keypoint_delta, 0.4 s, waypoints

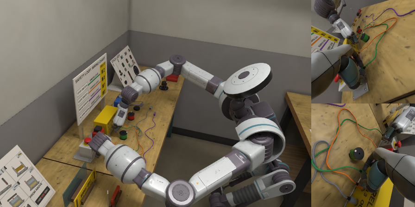R -176 994 1278, -31 86 41, -25 34 -91, 1, tips 24 42 133, 27 72 136, 9 56 79. L -236 997 1030, -37 92 17, -22 9 -97, 1, tips 25 -42 133, 27 -72 135, 9 -56 79. Base. Camera 1838, 4 53 85, 100 -8 0

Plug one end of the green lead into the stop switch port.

R500499500499502496502499504t501505498i501495497m500500500 L500500500502499505500500496t500496498i500504498m500500500 B500500500
